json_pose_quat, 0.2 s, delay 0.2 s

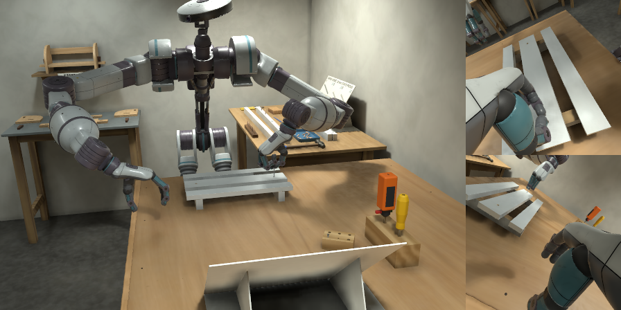R 739 -271 880, 0 20 -98, 0 98 20, 80, tips 22 7 153, 30 108 155, 6 108 155. L 540 216 884, -15 18 -97, -10 97 20, 0, tips 24 -47 133, 28 -66 135, 9 -55 81. Base. Camera 2153 -198 1496, -94 15 -31, 16 99 -3
{"right": {"position": [0.739, -0.271, 0.880], "rotation": [0.000, -0.002, -0.995, -0.099], "gripper": 0.080, "thumb": [0.022, 0.007, 0.153], "index": [0.030, 0.108, 0.155], "middle": [0.006, 0.108, 0.155]}, "left": {"position": [0.540, 0.216, 0.884], "rotation": [0.072, 0.059, -0.991, -0.095], "gripper": 0.000, "thumb": [0.024, -0.047, 0.133], "index": [0.028, -0.066, 0.135], "middle": [0.009, -0.055, 0.081]}, "base": [0.000, 0.000, 0.000]}

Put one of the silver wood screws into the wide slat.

{"right": {"gripper": 0.081, "index": [0.030, 0.108, 0.154]}, "left": {"position": [0.540, 0.216, 0.876], "thumb": [0.025, -0.050, 0.132], "index": [0.029, -0.063, 0.133]}}
